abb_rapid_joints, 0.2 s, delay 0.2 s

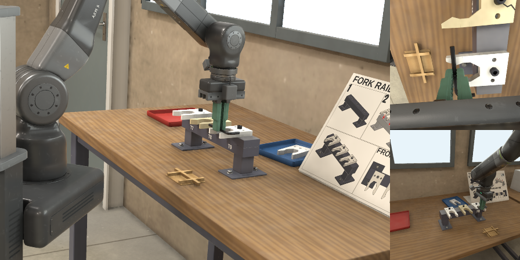R joints 40 35 92 0 54 -86, 377 -347 126, 0 0 -100, 73 -69 0, 6. Torso joints 492. Base. Camera -1190 -716 529, 93 26 -25, 28 -96 6
MoveAbsJ [39.6,34.9,91.6,-0.1,53.6,-86.0], vmax, fine, tool0;
g_MoveTo 6.2;
Set_torso [492.0];
Set_base [0.0,0.0,0.0];

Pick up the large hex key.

MoveAbsJ [39.6,35.0,91.6,-0.1,53.5,-86.1], vmax, fine, tool0;
g_MoveTo 26.2;
